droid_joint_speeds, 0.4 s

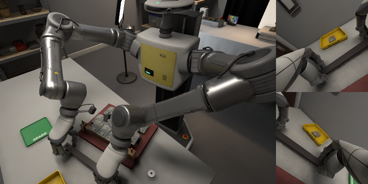R joints 111 42 -107 86 -98 50 -111, 690 -29 27, 0 0 -100, 99 11 0, 17, tips 16 33 134, 25 67 135, 7 67 135, -11 46 60. L joints 112 60 -120 120 57 -53 104, 668 176 28, 0 0 -100, -99 -11 0, 18, tips 16 -33 134, 25 -67 135, 6 -67 135, -11 -47 60. Torso joints 556. Base. Camera 772 408 589, -58 -50 -64, -63 78 -4

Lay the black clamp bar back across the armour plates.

[0.09, 0.07, 0.04, 0.03, 0.10, 0.08, -0.08, 0.97, -0.002, -0.002, 0.000, 0.000, 0.000, 0.000, 0.000, 0.000, 0.000, 0.000, 0.000, 0.000, 0.15, 0.05, 0.00, 0.04, 0.17, -0.02, -0.09, 0.97, 0.000, 0.000, 0.000, 0.000, 0.000, 0.000, -0.002, 0.003, 0.000, 0.000, 0.000, 0.000, -0.001, 0.000, 0.000, 0.000]
